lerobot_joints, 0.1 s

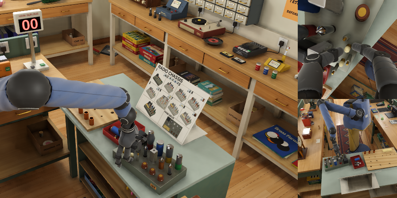R joints 49 141 -82 116 -44 19 -78, 152 -871 79, 22 -6 -97, -89 40 -23, 45, tips 0 -21 176, 15 21 178, -15 72 178. Torso joints 605. Base. Camera -1025 -982 1127, 85 3 -53, 8 -99 6
{"j1.pos": 49.3, "j2.pos": 141.3, "j3.pos": -82.1, "j4.pos": 116.4, "j5.pos": -44.1, "j6.pos": 19.1, "j7.pos": -78.4, "grip.pos": 30, "thumb_x.pos": 0.0, "thumb_y.pos": -21.4, "thumb_z.pos": 176.5, "index_x.pos": 15.2, "index_y.pos": 20.7, "index_z.pos": 178.2, "middle_x.pos": -15.2, "middle_y.pos": 72.3, "middle_z.pos": 178.2, "t1.pos": 604.9, "forward.pos": 0.0, "left.pos": 0.0, "turn_left.pos": 0.0}

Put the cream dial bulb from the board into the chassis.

{"j1.pos": 45.4, "j2.pos": 140.6, "j3.pos": -82.9, "j4.pos": 113.1, "j5.pos": -41.0, "j6.pos": 26.7, "j7.pos": -101.7, "grip.pos": 30, "thumb_x.pos": 0.0, "thumb_y.pos": -22.0, "thumb_z.pos": 176.6, "index_x.pos": 15.2, "index_y.pos": 20.7, "index_z.pos": 177.6, "middle_x.pos": -15.2, "middle_y.pos": 72.3, "middle_z.pos": 178.1, "t1.pos": 604.9, "forward.pos": 0.0, "left.pos": 0.1, "turn_left.pos": 0.0}
